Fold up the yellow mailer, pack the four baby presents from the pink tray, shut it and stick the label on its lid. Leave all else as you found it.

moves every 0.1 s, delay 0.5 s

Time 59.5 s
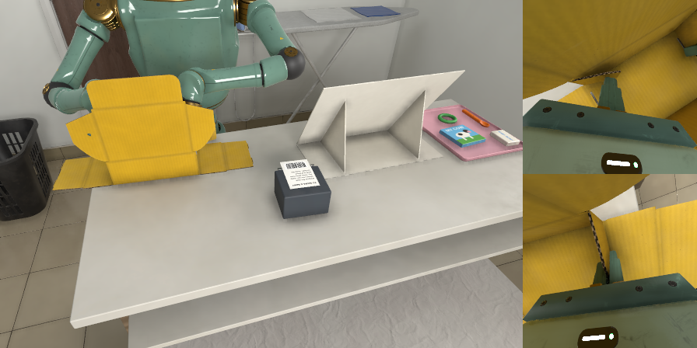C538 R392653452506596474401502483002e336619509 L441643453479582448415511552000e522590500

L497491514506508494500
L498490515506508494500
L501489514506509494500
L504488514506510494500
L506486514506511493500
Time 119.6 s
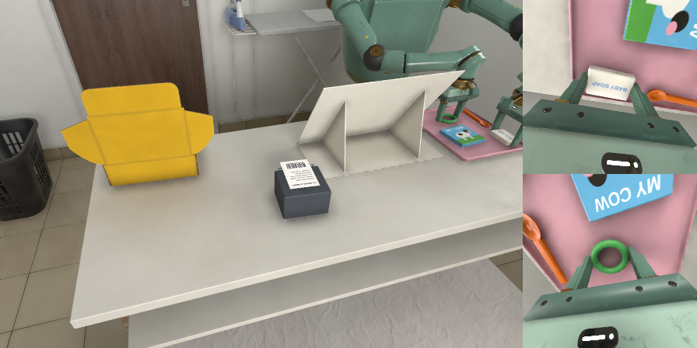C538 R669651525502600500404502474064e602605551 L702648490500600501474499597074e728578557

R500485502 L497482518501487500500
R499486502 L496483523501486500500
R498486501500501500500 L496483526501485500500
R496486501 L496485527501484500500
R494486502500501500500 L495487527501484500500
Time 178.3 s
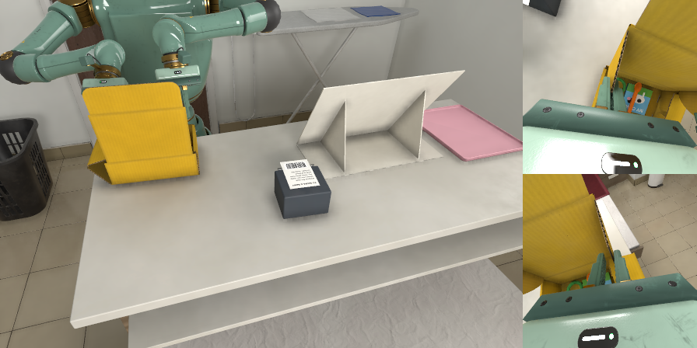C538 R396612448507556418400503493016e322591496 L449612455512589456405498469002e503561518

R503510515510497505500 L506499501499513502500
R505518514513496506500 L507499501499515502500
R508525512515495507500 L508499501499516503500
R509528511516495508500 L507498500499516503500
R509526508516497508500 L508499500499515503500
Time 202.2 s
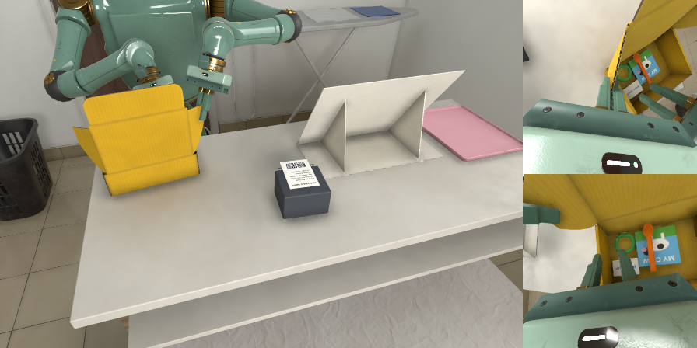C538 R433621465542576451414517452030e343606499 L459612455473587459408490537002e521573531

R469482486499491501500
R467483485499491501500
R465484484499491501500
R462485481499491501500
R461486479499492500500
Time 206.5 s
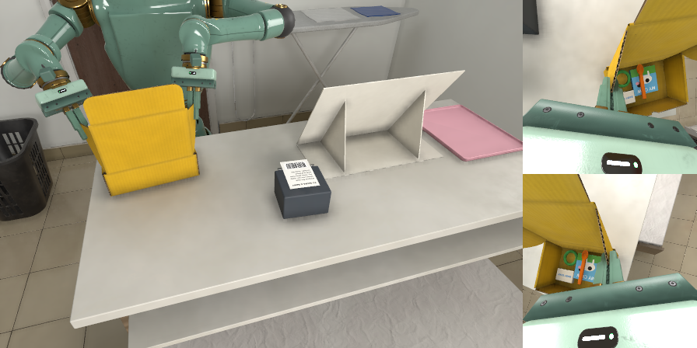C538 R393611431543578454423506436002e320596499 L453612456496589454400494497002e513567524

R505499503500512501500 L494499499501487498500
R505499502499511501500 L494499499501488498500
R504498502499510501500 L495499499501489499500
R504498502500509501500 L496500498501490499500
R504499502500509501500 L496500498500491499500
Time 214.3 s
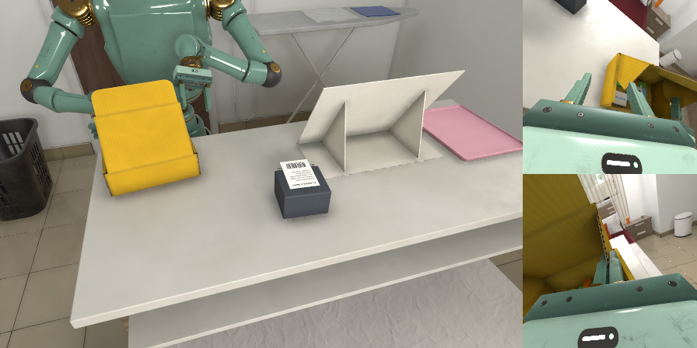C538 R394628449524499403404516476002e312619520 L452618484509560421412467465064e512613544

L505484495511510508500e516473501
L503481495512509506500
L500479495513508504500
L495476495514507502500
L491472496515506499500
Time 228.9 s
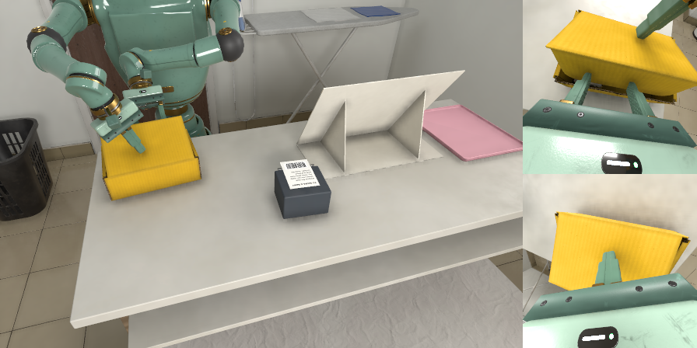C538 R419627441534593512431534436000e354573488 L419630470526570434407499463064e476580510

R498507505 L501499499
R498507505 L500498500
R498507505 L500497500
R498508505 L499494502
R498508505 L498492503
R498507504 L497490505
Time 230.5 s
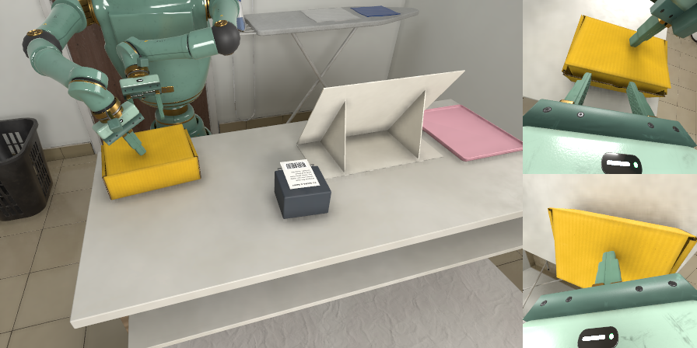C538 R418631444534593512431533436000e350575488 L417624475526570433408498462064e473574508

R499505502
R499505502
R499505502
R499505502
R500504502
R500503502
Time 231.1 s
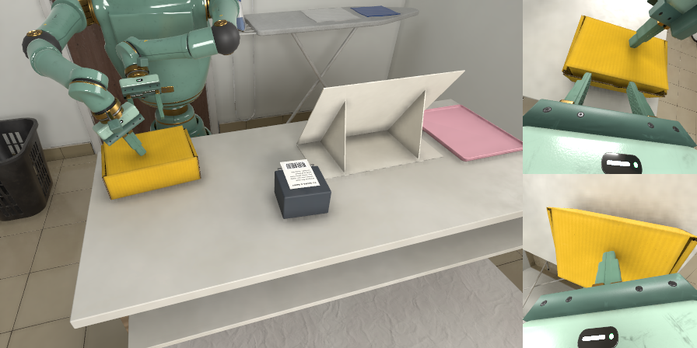C538 R418632444534593513431534436000e350575488 L417624476526570433408498462064e473574508

R500503501
R500503501
hold
hold
hold
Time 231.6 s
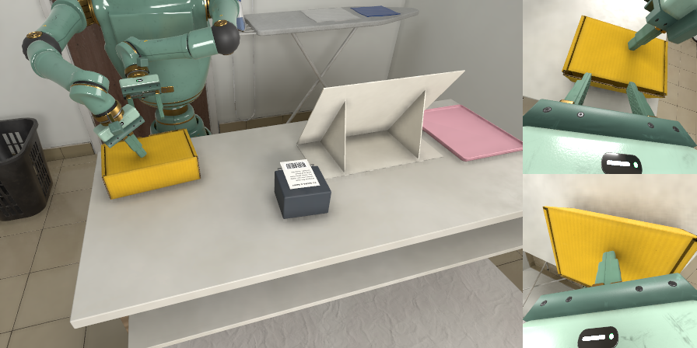C538 R417633445534593512431533436000e350576488 L417624476526570433408498462064e473574508

R499497501
R499493500
R498489499
R497486499
R496486498
R495486497
R494487496
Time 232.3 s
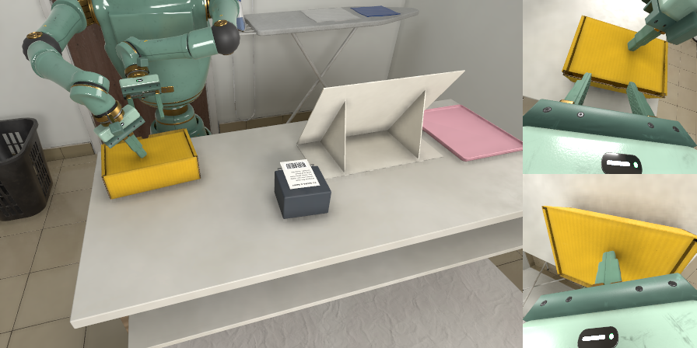C538 R417633445533593513431533436000e350576488 L417624476526570433408498462064e473574508

R494489496
R494490496
R495492496
R497495498
hold
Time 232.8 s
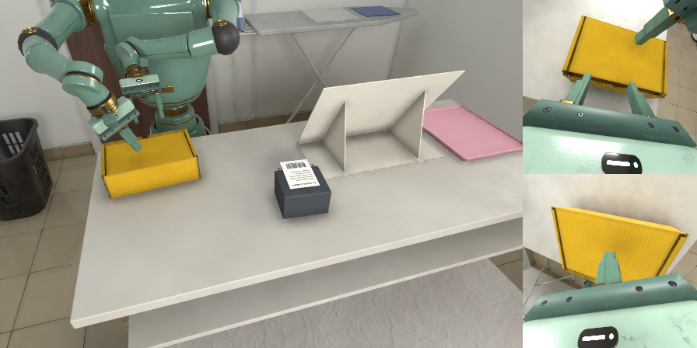C538 R415626443534593513431533436000e348572488 L417624475526570433408498462064e473574508

hold
hold
L504498505500502496466
L508496509501503492500
L511496510501503491500
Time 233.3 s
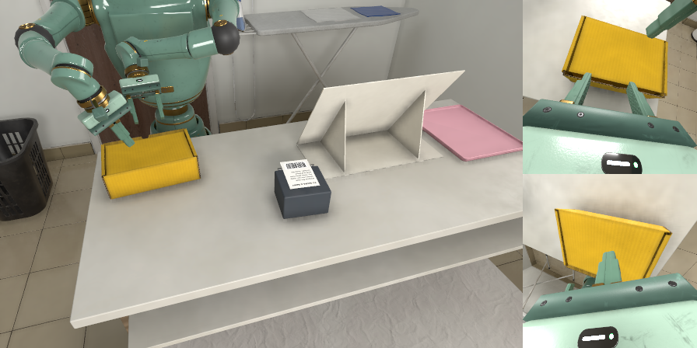C538 R413622441534593513431534436000e347570488 L417624475526570433408498462064e473574508

L511496509501504491500e499483499
L513496508500504490500e497476499
L514497508501504489500e495473499
L515497507501504489500e495474500
L516496506501504489500
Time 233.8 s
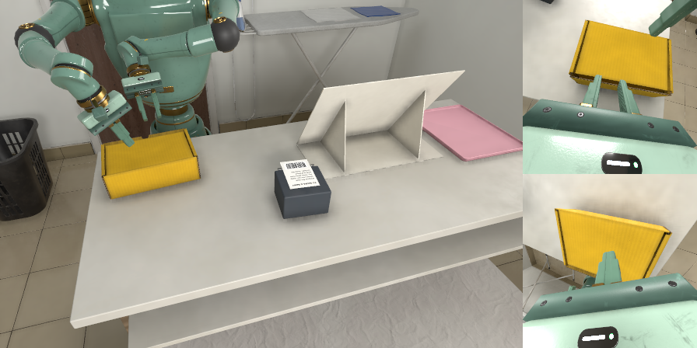C538 R413622441533593513431534436000e347570488 L420623479530568433406507466030e473571508

L517497505501504488500
L519498504501505487500e499487502
L521498502501505486500e499483503
L522498502501505486500e501486502
L524498502502506485500
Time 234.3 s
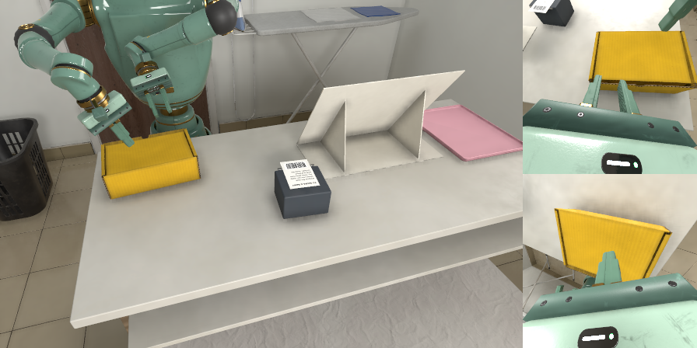C538 R412622441533593513431534436000e347571488 L427621482536562431407524473030e472560508

L526498500502506484500
L527499495501506484500
L528501490501506484500
L530502481501506484500e527513503
L531504473501506484500e537523505
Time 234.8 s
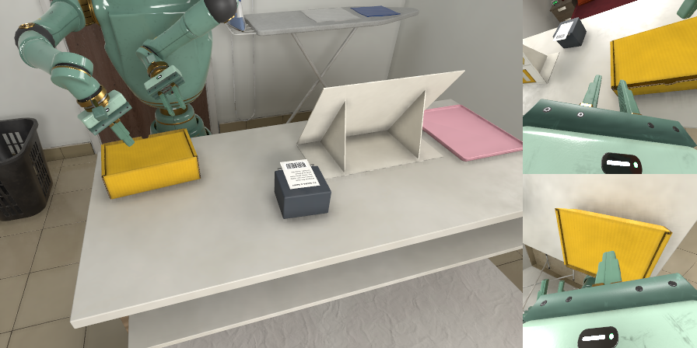C538 R413622441533593513431534436000e347571488 L440621484545552427415551485030e473552509

L533507468501507484500
L534508465501507484500
L533507464501507484500e529517510
L532507464501507485500e529521512
L534508467500507486500e526520513
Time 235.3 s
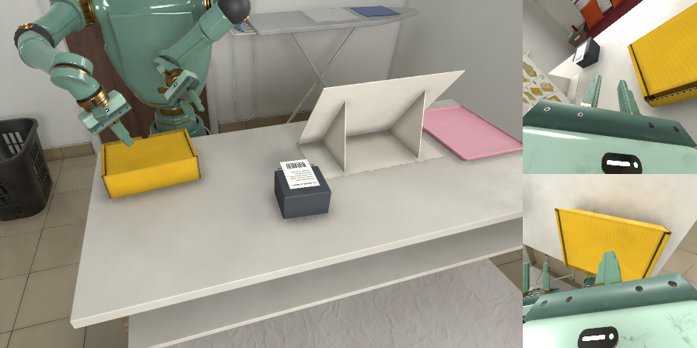C538 R413622441534593513431534436000e347570488 L456621475550539423434575495030e486557511

L534508470500507486500e522516512
L533508475501506486500e519513512
L532507480501506487500e518511512
L530505486501506488500e518509513
L529505491501505489500e519510514
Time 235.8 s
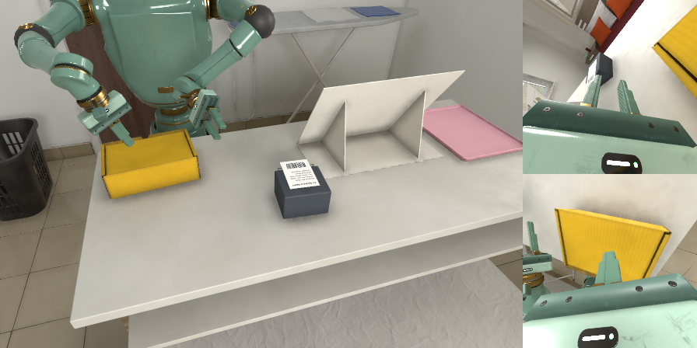C538 R413622441533593513431534436000e347570488 L475626455550526418459591504030e502567517

L529505496500505491500e520510516
L529505499500504493500e520510518
L529505501500503495500e520510519
L530506502500502496500e519511520
L530506503500502497500e518511521
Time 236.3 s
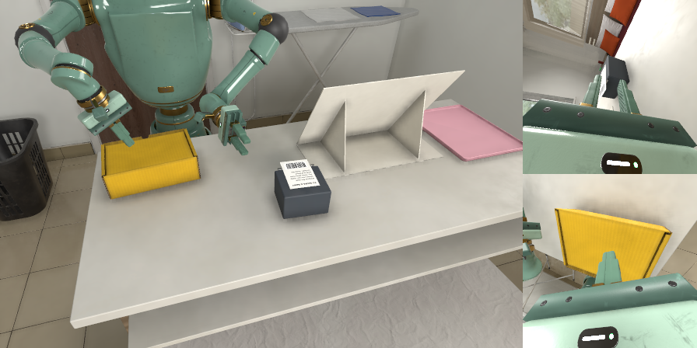C538 R413622441533593513431534436000e348570488 L493630445547516413484598509030e512574523

L528504504500502497500e516508519
L517502504e509505512
L505500501500500499500
hold
L499500501
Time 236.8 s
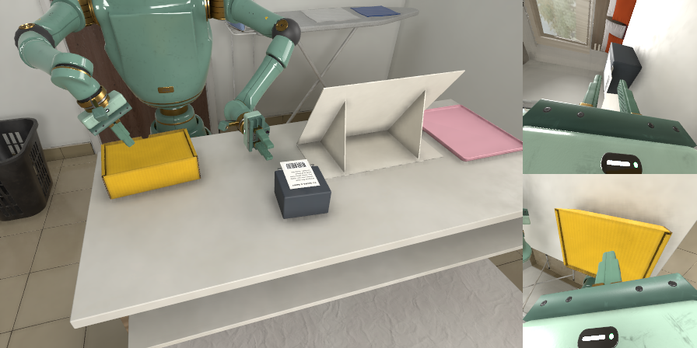C538 R413622441533593513431534436000e347570488 L509633445544511411494599510030e522580534

L500500500
L501500498499500500500
L502501495498500500500
L504501492497500499500
L504501490496500499500
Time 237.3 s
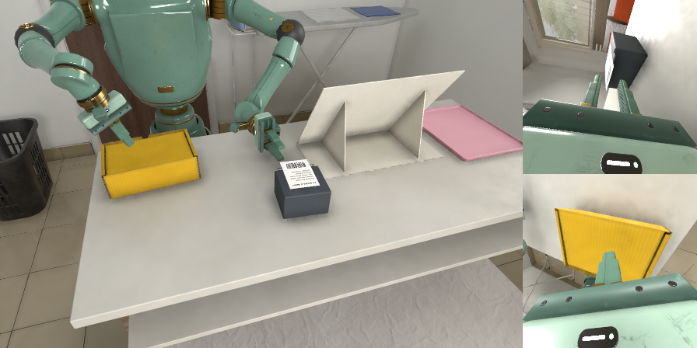C538 R413622441533593513431534436000e348570488 L514634446543511411497599510030e524581537

L504500489496500500500
L506499489497500500500
L505499488
L505499489
L504500491
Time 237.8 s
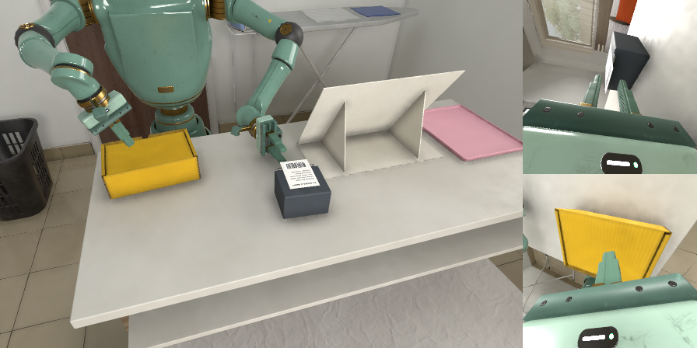C538 R413622441533593513431534436000e348570488 L515635443544507410497600507030e523582536

L503500494
L502499497
hold
hold
hold
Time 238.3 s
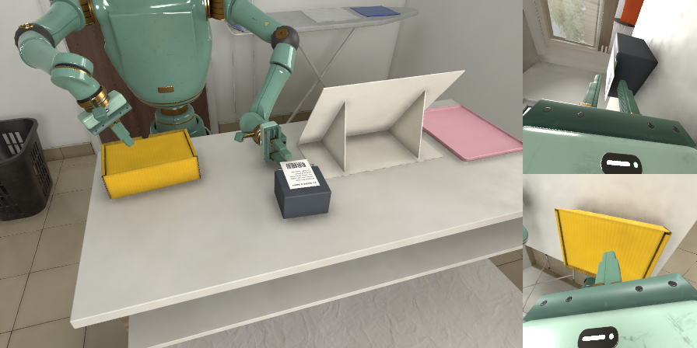C538 R413622441533593513431534436000e348570488 L518635436543504410497600503030e519585532

L500500501499500500470
hold
hold
hold
hold
hold
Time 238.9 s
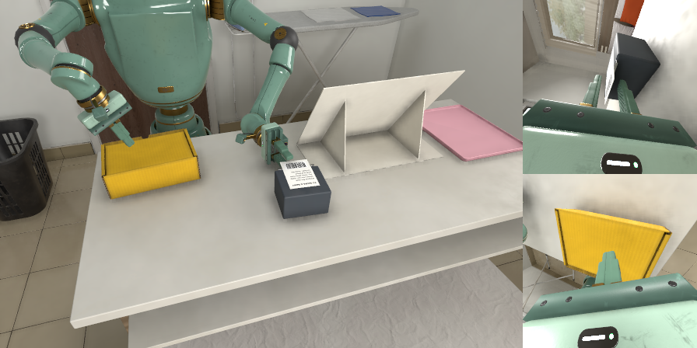C538 R413622441533593513431534436000e348570488 L519635435543503410497600502019e519585532

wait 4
L499498501501500500500
L499497501503500500500
L499495501503500500500
L499494501502500500500e506497504
L499493501503500501500e506497505
L498492501503500501500e505494504
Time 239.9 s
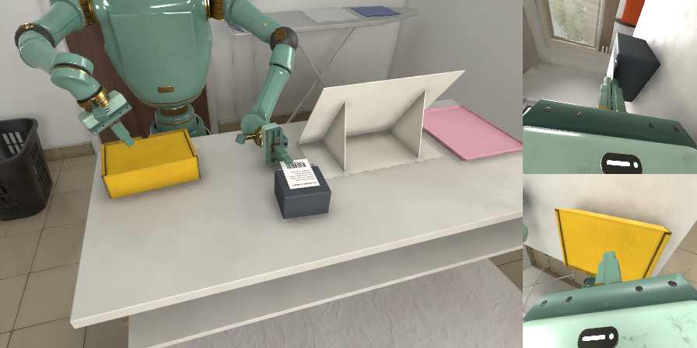C538 R413622441533593513431534436000e348570488 L519635435543504410498600503000e519585532

L498490501e503492502
L497492502501500500500
L496491502
L496491502
L496492502
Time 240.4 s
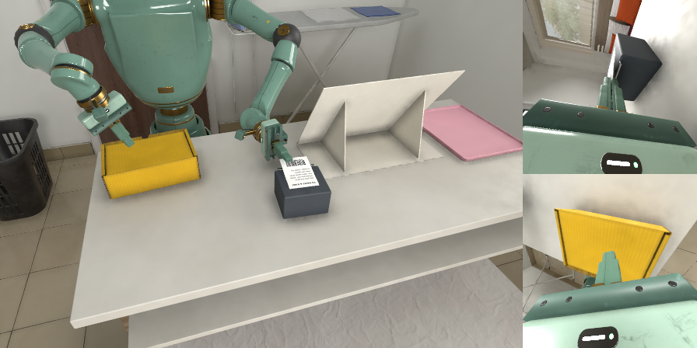C538 R413622441533593513431534436000e347570488 L518632435543509410496600509000e521582534

L497494502501500500500
L498496501
hold
hold
hold
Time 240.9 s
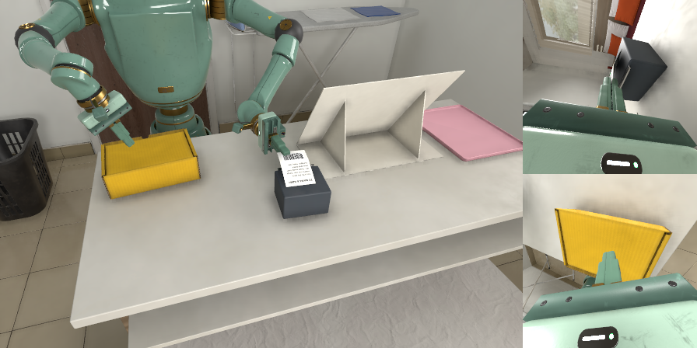C538 R413622441533593513431534436000e347570488 L517628436543510411496599510000e523580534

R497499497498502501500 L494487502499500500500
R494500494496505503500 L488476503
R493500493495506503500 L485474503499500500500
R492500492495507503500 L484479503e500492498
R491500491495508504500 L480484503499499499500e496494495
R490500490494509505500 L476488504e493499492
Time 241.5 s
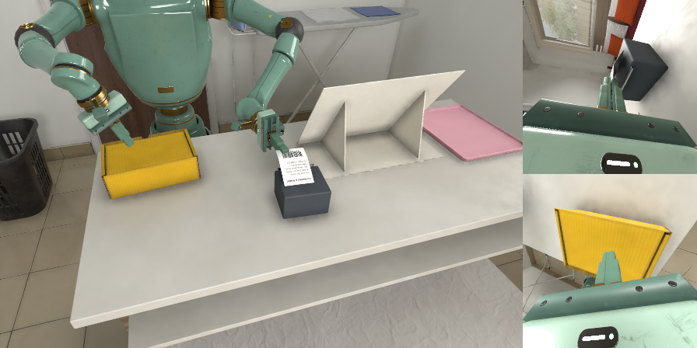C538 R413622441533593513431534436000e347570488 L516627436543511411496599511000e523578535

R489500490493509505500 L472490506499498500500e492503491
R488500490493510504500 L468490507e490505490
R487500489493510504500 L464491507500498500500e486507488
R489499490493509505500 L459492507500498500500e482510485
R490500492494508505500 L455492508500498500500e478513483
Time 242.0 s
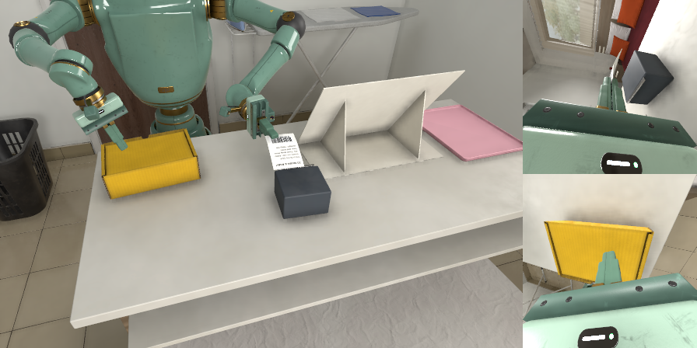C538 R408622436527596499420522444000e344568488 L506615438544509411497600509000e523574534

R491500492495507504500 L452492509499498500500e474516482
R492500493495506503500 L450494509499497500500e469519482
R493499494496505502500 L450496509500497500500e465521483
R496499497498503501500 L452498509500498500500e464523486
L453499509499498500500e462524489
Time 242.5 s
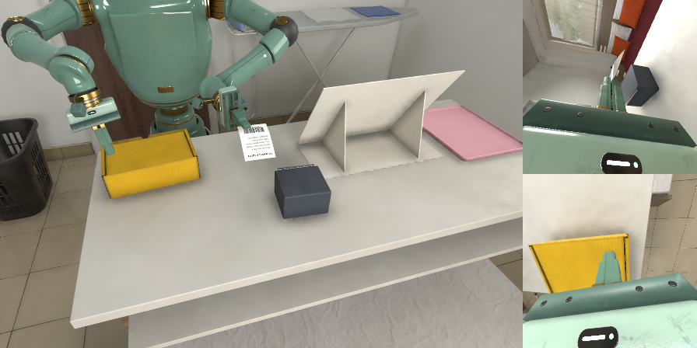C538 R402623431517597482410508457000e340566488 L486610442547510412496600509000e514579526

L454500508499497500500e459523491
L456500508e458521493
L458501509500498499500e460519496
L461502509500498499500e461517499
L463501508500498500500e462514501
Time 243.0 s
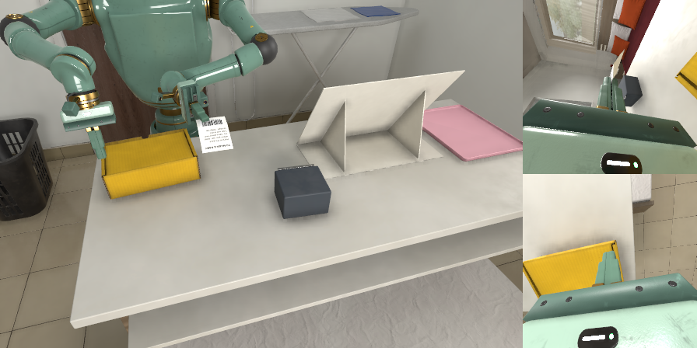C538 R399623428511596475406502465000e340565488 L459608446551510414496600509000e495591518

L464501508e464511502
L466501508499499500500e465509503
L468501507499498500500e466507504
L470502507e468504504
L472502507500499500500
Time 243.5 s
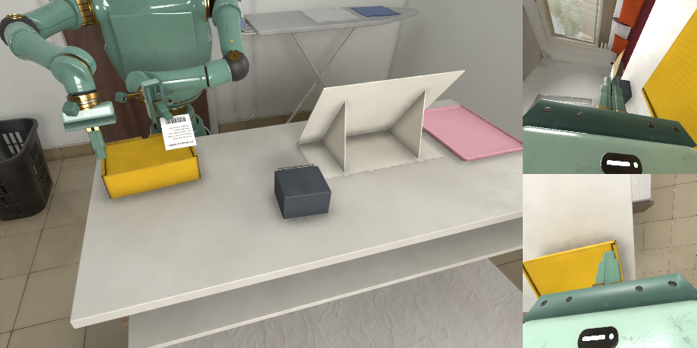C538 R399623428511596475406502465000e340565488 L436609451555509417496600508000e473601516

L473502506
L475502505500499500500
L485500504
hold
R500499500
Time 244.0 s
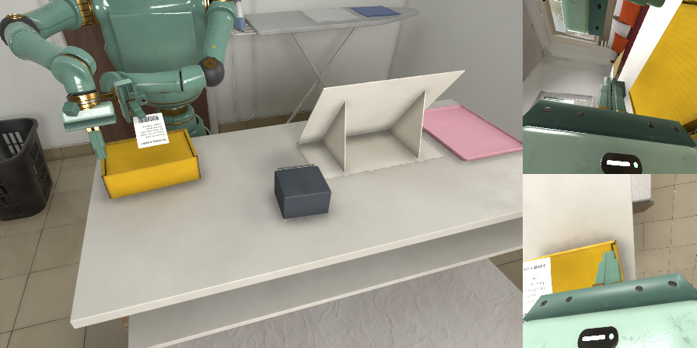C538 R399623428511596475406502465000e340565488 L417610454558509419495600508000e454604519

hold
hold
hold
L500504500
L500508500
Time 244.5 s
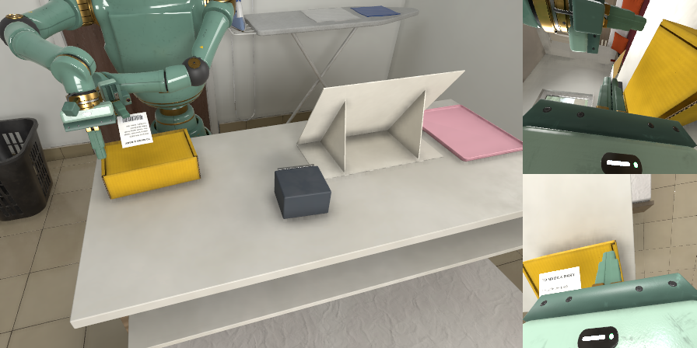C538 R399623428511596475406502465000e340565488 L409611456559509420495600508000e447604520

L500510500
L500512500
L500513500
L500513500
L500512500501500500500
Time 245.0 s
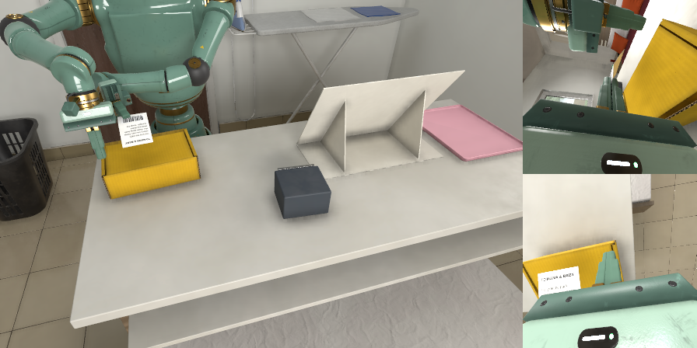C538 R399623428511596475406502465000e340565488 L409612456559509420495600508000e447605520

L500511500e499499499
L500510500e499498499
L500507500
L500504501
hold
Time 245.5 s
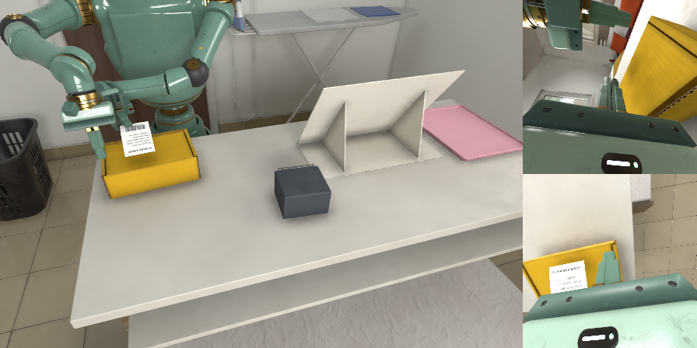C538 R399623428511596475406502465000e340565488 L409619455559509420495600508000e445606522

hold
hold
L500503501
L500506501500500501500
L500507501501500501500
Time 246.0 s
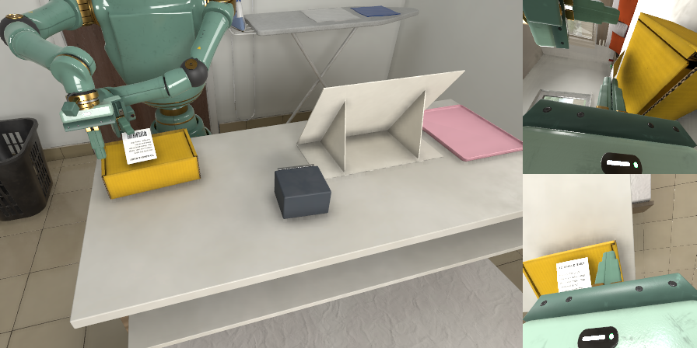C538 R399623428511596475406502465000e340565488 L409623455559509420495600508000e445606522

L500508502
L499508502501501500500
L499508501
L500507502501500501500
L500506502
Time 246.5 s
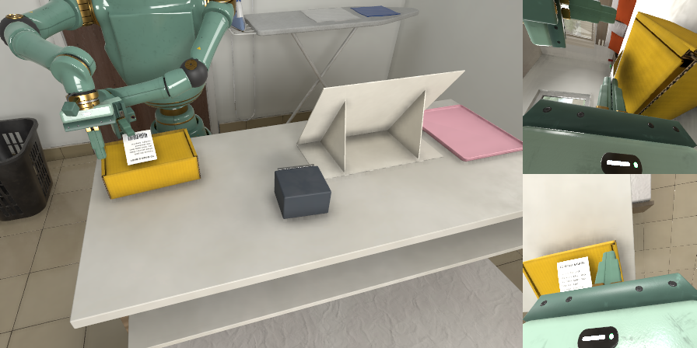C538 R399623428511596475406502465000e340565488 L409625455559510420494599509000e445606522

L500504502
L499502501
hold
hold
hold
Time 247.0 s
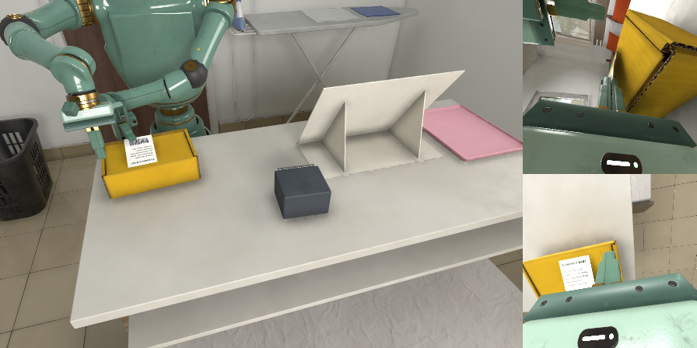C538 R399623428511596475406502465000e340565488 L409630456558512420494599511000e444608523

R504500502
R509500503
R511500504e509496500
R511500504e509496500
R512501505
